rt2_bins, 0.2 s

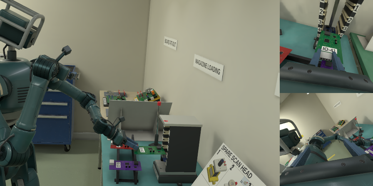R 317 -96 588, -24 96 -12, 89 17 -42, 110. L 555 262 160, 82 32 -48, 37 -93 1, 35. Base. Camera 906 -1201 798, -23 95 -23, 97 25 8

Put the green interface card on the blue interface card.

0 128 128 128 128 128 128 0 136 131 128 128 128 128 204 128 128 128
